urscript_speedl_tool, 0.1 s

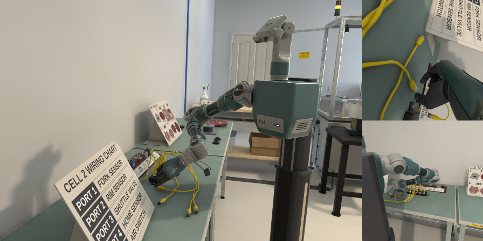R -74 503 1196, -61 71 36, -50 1 -86, 14, tips 15 27 125, 15 68 126, 6 44 74, -9 40 66, -21 39 60. Base. Camera 535, 1 18 98, 100 -3 0

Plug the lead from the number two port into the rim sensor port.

speedl(in_tool([0.022, 0.009, 0.015, 0.00, 0.00, 0.00]), a=5)
rq_move(218)
set_thumb([0.000, 0.000, 0.000])
set_index([0.000, 0.000, 0.000])
set_middle([0.000, 0.000, 0.000])
set_ring([0.000, 0.000, 0.000])
set_little([0.000, 0.000, 0.000])
set_base([0.000, 0.000, 0.00])
